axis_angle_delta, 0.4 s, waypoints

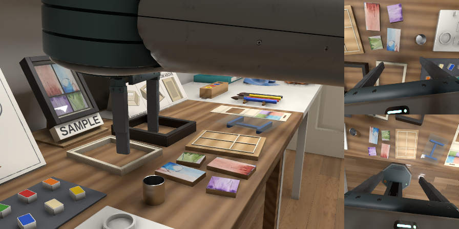R 359 -44 256, 0 0 -100, 0 -100 0, 128. L 603 201 88, 0 0 -100, -16 99 0, 128. Base. Camera 243 695 297, 48 -84 -26, -87 -49 -1

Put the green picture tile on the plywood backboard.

right position: -3.1 1.6 -0.9; rotation: 0.00 0.01 -1.00 18.0
left position: -2.6 -4.6 -0.6; rotation: -0.65 0.49 0.58 0.9; gripper: 6.9
base: 0.0 0.0 0.0
